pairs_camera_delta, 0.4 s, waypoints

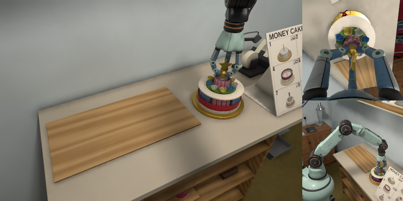R 262 -105 763, 2 80 60, -41 56 -72, 22, tips 0 -18 146, 16 10 146, -17 9 146. Base. Camera 552, -3 -78 -63

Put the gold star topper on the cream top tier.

position x=+0 y=+5 z=+3 rotation rx=+0.9 ry=+28.7 rz=+23.3 grip=-15 thumb thumb_x=+0 thumb_y=+11 thumb_z=-5 index index_x=-13 index_y=-8 index_z=-7 middle middle_x=+14 middle_y=-9 middle_z=-8
